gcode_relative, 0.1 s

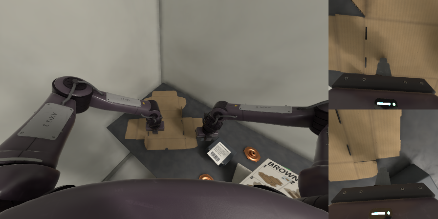R 400 -239 45, 0 0 -100, 2 -100 0, 0. L 467 54 22, 16 1 -99, 2 -100 0, 0. Base. Head 0 53. Camera 131 -2 713, 60 0 -80, 0 -100 0

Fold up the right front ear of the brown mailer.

T1 G91 G1 X-0.2 Y-0.2 Z-2.3
T2 G91 G1 X0.0 Y-0.5 Z-1.1
